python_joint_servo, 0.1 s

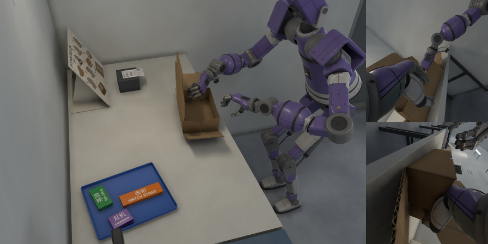R joints 44 30 -23 106 35 -35 -76, 613 -140 51, 90 -16 -40, 17 99 0, 0, tips 18 36 107, 20 50 108, 6 45 63, -10 43 56. L joints 68 61 -64 125 49 -19 -3, 458 58 70, 41 -35 -84, -31 81 -49, 43, tips 15 -19 124, 21 -76 126, 4 -78 125, -12 -79 122. Torso joints 385. Base. Camera 1015 1231 1063, -21 -74 -64, -96 27 0
right.servo_j([0.774, 0.517, -0.401, 1.853, 0.618, -0.605, -1.334])
right.gripper.move(0.000)
right.move_thumb(0.018, 0.036, 0.107)
right.move_index(0.020, 0.050, 0.108)
right.move_middle(0.006, 0.045, 0.063)
right.move_ring(-0.010, 0.043, 0.056)
left.servo_j([1.193, 1.065, -1.119, 2.190, 0.859, -0.335, -0.049])
left.gripper.move(0.043)
left.move_thumb(0.015, -0.019, 0.124)
left.move_index(0.021, -0.076, 0.126)
left.move_middle(0.004, -0.078, 0.125)
left.move_ring(-0.012, -0.079, 0.122)
torso.move(0.385)
base.move(0.000, 0.000, 0.000)

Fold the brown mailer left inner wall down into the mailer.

right.servo_j([0.747, 0.514, -0.409, 1.832, 0.603, -0.534, -1.365])
right.move_thumb(0.019, 0.047, 0.101)
right.move_index(0.021, 0.040, 0.101)
left.servo_j([1.460, 1.195, -1.449, 2.149, 1.190, -0.106, -0.408])
left.gripper.move(0.047)
left.move_thumb(0.015, -0.015, 0.124)
left.move_index(0.021, -0.078, 0.126)
